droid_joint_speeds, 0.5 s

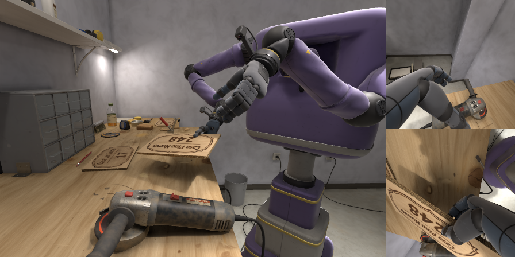R joints 54 68 -113 132 -20 -63 -73, 361 -304 126, 100 5 -6, -7 2 -100, 3, tips 18 28 106, 26 47 106, 7 47 106. L joints 43 -13 -34 87 -9 -88 102, 574 -49 299, 38 -62 -68, -68 -69 25, 83, tips 17 11 104, 26 -92 107, 7 -92 107. Torso joints 514. Camera 906 175 339, -72 -66 -23, -68 74 1

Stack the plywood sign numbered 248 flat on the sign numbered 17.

[0.25, 0.07, 0.15, -0.37, 0.57, 0.06, 0.13, 1.00, 0.000, 0.000, 0.000, 0.000, 0.000, 0.000, 0.000, 0.000, 0.000, 0.00, 0.00, 0.00, 0.00, 0.00, 0.00, 0.00, 0.00, 0.000, 0.000, 0.000, 0.000, 0.000, 0.000, 0.000, 0.000, 0.000, 0.001]
